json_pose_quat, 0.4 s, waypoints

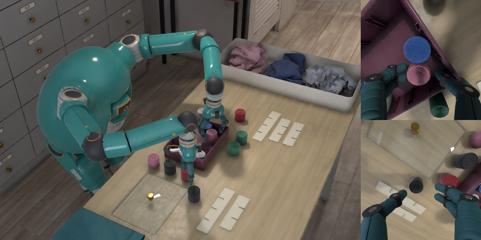R 574 -259 117, 0 0 -100, -53 85 0, 56, tips 0 -37 146, 12 36 147, -12 36 147. L 542 65 49, -1 -1 -100, 72 70 -1, 56, tips 0 37 146, 12 -36 147, -12 -36 146. Base. Camera 1045 -1312 1262, -34 71 -62, 91 41 -2
{"right": {"position": [0.574, -0.259, 0.117], "rotation": [0.003, -0.276, 0.961, 0.001], "gripper": 0.056, "thumb": [0.000, -0.037, 0.146], "index": [0.012, 0.036, 0.147], "middle": [-0.012, 0.036, 0.147]}, "left": {"position": [0.542, 0.065, 0.049], "rotation": [0.005, -0.389, -0.921, 0.005], "gripper": 0.056, "thumb": [0.000, 0.037, 0.146], "index": [0.012, -0.036, 0.147], "middle": [-0.012, -0.036, 0.146]}, "base": [0.000, 0.000, 0.000]}

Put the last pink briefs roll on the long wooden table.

{"right": {"position": [0.565, -0.205, 0.110], "rotation": [0.001, -0.276, 0.961, 0.007], "index": [0.012, 0.037, 0.147]}, "left": {"position": [0.542, 0.065, 0.050], "gripper": 0.046, "thumb": [0.000, 0.032, 0.146], "index": [0.012, -0.031, 0.147], "middle": [-0.012, -0.031, 0.146]}}
